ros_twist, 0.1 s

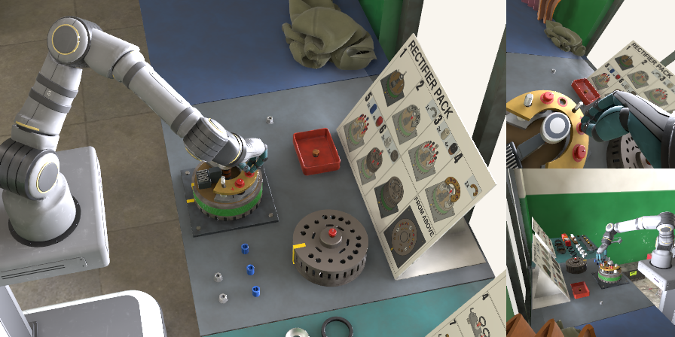R 490 -26 114, -4 13 -99, 94 33 1, 0, tips 13 36 103, 19 45 104, 5 44 103. Base. Camera 315 -1001 1279, 12 64 -76, 98 -21 -2

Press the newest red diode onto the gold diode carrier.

twist: {linear: {x: 0.000, y: 0.000, z: 0.000}, angular: {x: 0.00, y: 0.00, z: 0.00}}
gripper: {position: 0.000}
thumb: {thumb_x: 0.000, thumb_y: 0.000, thumb_z: 0.000}
index: {index_x: 0.000, index_y: 0.000, index_z: 0.000}
middle: {middle_x: 0.000, middle_y: 0.000, middle_z: 0.000}
cmd_vel: {linear: {x: 0.000, y: 0.000}, angular: {z: 0.00}}
